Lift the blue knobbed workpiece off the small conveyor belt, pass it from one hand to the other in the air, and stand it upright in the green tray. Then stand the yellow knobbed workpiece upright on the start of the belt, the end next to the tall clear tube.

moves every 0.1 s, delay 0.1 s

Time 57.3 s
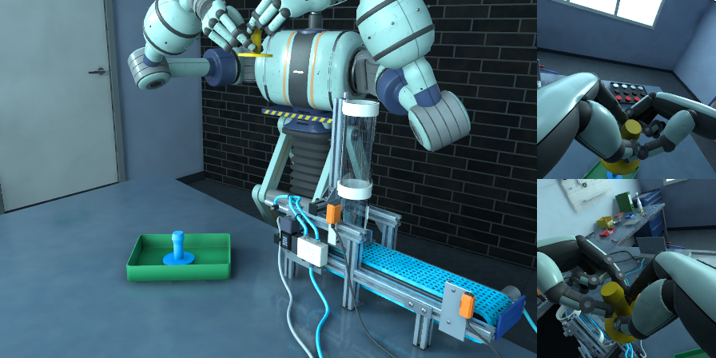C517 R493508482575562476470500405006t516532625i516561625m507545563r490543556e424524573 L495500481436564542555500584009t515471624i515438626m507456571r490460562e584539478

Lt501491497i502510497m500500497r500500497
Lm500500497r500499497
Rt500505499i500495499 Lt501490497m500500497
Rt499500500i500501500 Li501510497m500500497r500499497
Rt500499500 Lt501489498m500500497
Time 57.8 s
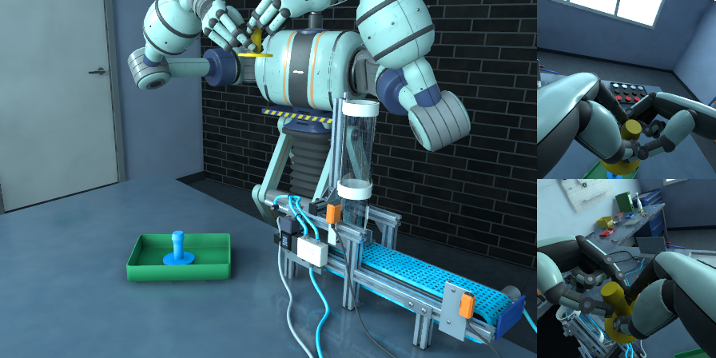C517 R493508482575562476470500405007t516531625i516562625m507545563r490543556e424524573 L495500481436564542555500584009t515471624i516439626m507456566r490459558e584539478

Ri500501500 Lm500500497r500499498
Rt500499500i500501500 Li502511497
Ri500501500 Lm500499498r500499499
Rt500495500i500505500m500500501 Lt502489497i502512496r500499499
Rm500499505r500498504
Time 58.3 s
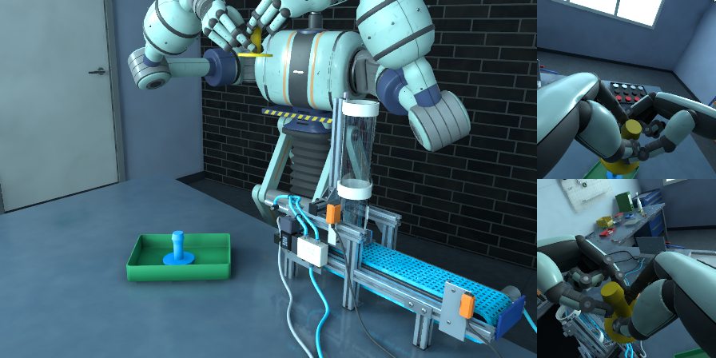C517 R493508482575562476470500405011t515529625i516564625m507545563r490543556e424524573 L495500481436564542555500584009t515471624i516438626m507455562r490457556e584539478

Ri499504500m500498507r500497506
Rm500499507r500497507
R496497503t499498500i499502500m500500506r500499505
R486492507t500495500i500505500m500500502r500500504
R476488511t500492500i500508500m500500502 L504497497
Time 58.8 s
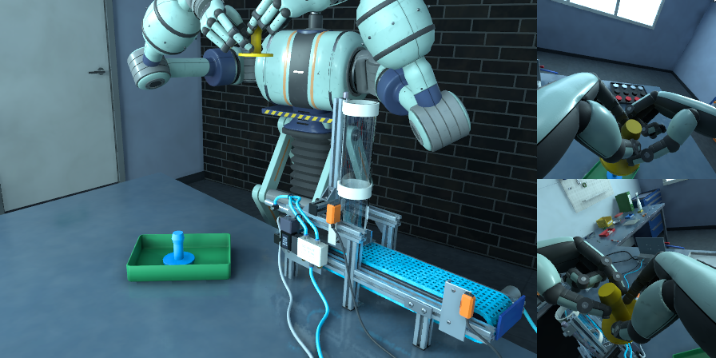C517 R490506483575562476470500405018t515524625i515570625m507543572r490540564e423524575 L495500481436564542555500584009t516471624i516439625m507455562r490457556e584539478

R469487513t500490500i500510500m499500502 L510494490
R466487513t500489500i500511500r500500501 L516492479
R467488513t500491500i500508500 L521492468500499500500
R472489511i500505500 L523495460
R477491510 L524500456500498500500
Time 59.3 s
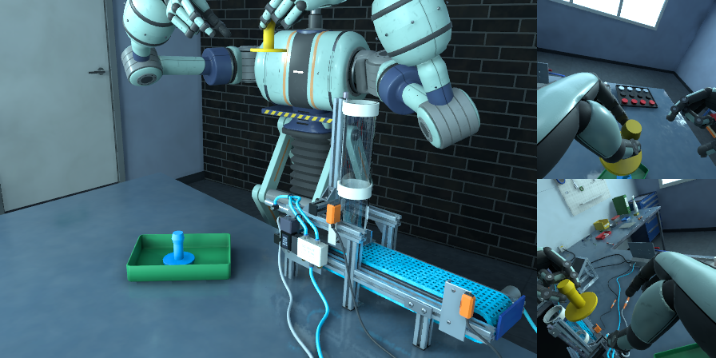C517 R472500489575562476470499405038t515510625i515583625m506543574r490540566e416523583 L504497467436564542554500584009t516471624i516439625m507455562r490457556e590538478

R481492508 L525507455500498500500
R485494507 L525513457500498500500
R491495505 L525520459500497500500
L525525462499496500500
L525528465499497500500
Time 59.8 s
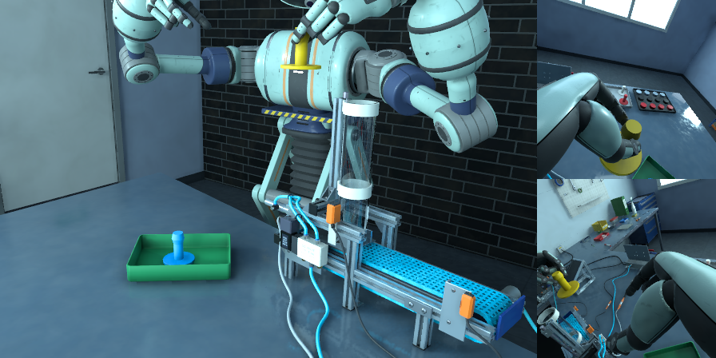C517 R465497492575562476470500405039t515509625i515584625m506543574r490540566e414522587 L517506443434564538550500586009t516471624i516439625m507455562r490457556e599542481

L525532467500497500500
R501499502 L525535471500496500500
L525537475500496501500
R501499502 L525539478500496501500
L526541481500495500500t500488497
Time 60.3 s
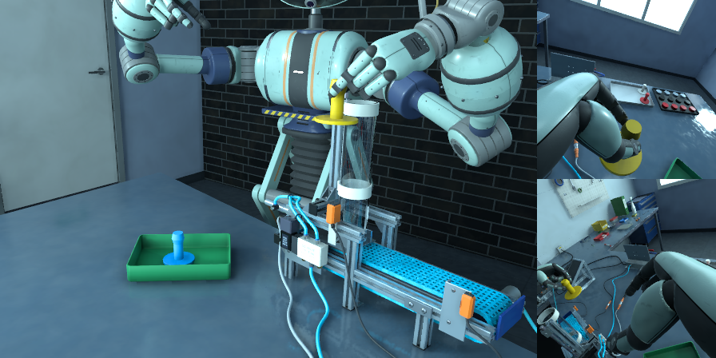C517 R465497492575562476470500405039t515509625i515584625m506543574r490540566e414522587 L531526427431564534545500590009t516471624i516439625m507455562r490457556e610550486

L527543484500495500500
L527544488500496500500
L527544492500496500500
L528545496500496500500
L528545501500496500500
